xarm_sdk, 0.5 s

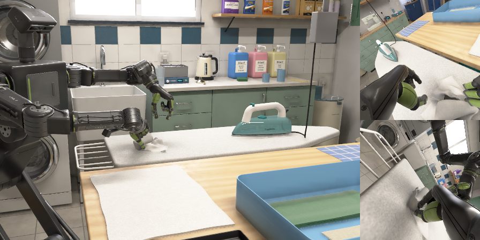R 502 106 25, 10 47 -88, -65 70 30, 0, tips 14 38 125, 17 51 126, 6 45 63, -10 43 56, -22 42 51. L 518 241 113, 3 -27 -96, -93 -36 7, 19, tips 15 -23 124, 15 -71 125, 6 -43 74, -10 -40 66, -21 -39 60. Camera 1248 -1046 462, -44 87 -24, 89 45 1
right.set_servo_cartesian([502.2, 105.6, 25.0, 161.2, 22.1, -144.2])
right.set_gripper_position(0)
right.move_thumb(14.0, 37.8, 125.3)
right.move_index(16.9, 51.2, 125.6)
right.move_middle(6.3, 45.1, 62.6)
right.move_ring(-10.4, 43.3, 56.1)
right.move_little(-21.8, 41.6, 51.2)
left.set_servo_cartesian([517.6, 240.7, 112.7, 176.0, -15.1, -67.8])
left.set_gripper_position(167)
left.move_thumb(14.6, -23.4, 123.8)
left.move_index(15.2, -71.0, 124.9)
left.move_middle(6.2, -43.5, 74.2)
left.move_ring(-9.7, -40.1, 66.1)
left.move_little(-21.3, -38.8, 59.8)

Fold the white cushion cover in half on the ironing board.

right.set_servo_cartesian([502.1, 105.7, 25.0, 161.2, 22.1, -144.2])
right.move_thumb(17.4, 62.5, 115.6)
right.move_index(20.7, 29.5, 115.6)
right.move_middle(6.3, 44.4, 63.2)
right.move_ring(-10.2, 43.2, 55.8)
right.move_little(-21.2, 40.9, 51.4)
left.set_servo_cartesian([517.9, 226.0, 79.1, 171.5, -16.8, -45.7])
left.set_gripper_position(181)
left.move_thumb(14.5, -22.1, 123.8)
left.move_index(14.9, -71.8, 125.0)
left.move_middle(6.3, -43.8, 74.0)
left.move_ring(-9.8, -40.0, 66.4)
left.move_little(-21.5, -38.7, 59.5)
